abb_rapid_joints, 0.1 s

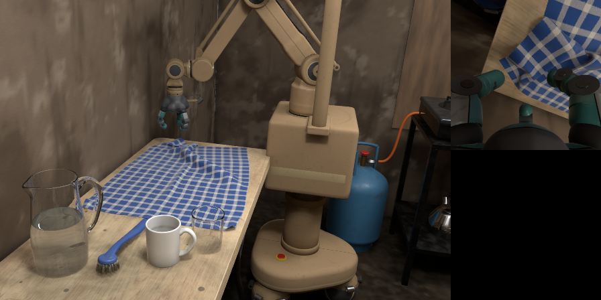R joints -20 42 146 0 90 -70, 532 181 92, 0 0 -100, 0 100 0, 64, tips 0 -43 119, 37 21 119, -37 21 120. Torso joints 64. Camera -14 1713 592, 20 -91 -35, -97 -23 4
MoveAbsJ [-19.8,42.4,146.0,0.0,90.0,-70.2], vmax, fine, tool0;
g_MoveTo 64.2;
Set_thumb [0.0,-42.5,119.4];
Set_index [36.7,21.2,119.4];
Set_middle [-36.9,21.3,119.6];
Set_torso [64.5];

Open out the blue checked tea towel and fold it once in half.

MoveAbsJ [-17.1,43.2,144.8,-0.2,89.8,-71.3], vmax, fine, tool0;
g_MoveTo 64.3;
Set_index [36.7,21.1,119.4];
Set_middle [-37.2,21.1,119.5];
